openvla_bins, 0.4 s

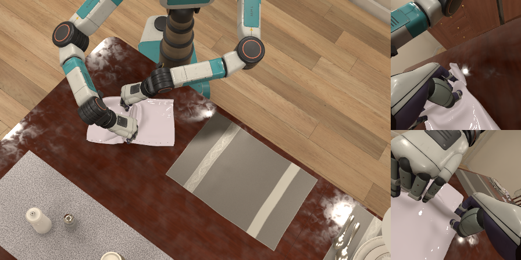R -248 8 1622, -13 41 91, 99 6 11, 0, tips 17 46 120, 21 62 122, 4 54 123, -13 54 120, -28 56 107. L -238 -109 1675, -12 40 91, 99 5 11, 7, tips 17 -44 121, 21 -80 124, 4 -52 125, -13 -61 120, -28 -62 108. Camera 1557, 12 -40 -91

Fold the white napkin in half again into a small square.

128 127 126 128 128 128 0 128 128 128 128 128 128 128 128 128 128 128 128 128 128 128 129 127 126 128 128 128 1 128 128 128 128 128 128 128 128 128 128 128 128 128 128 128
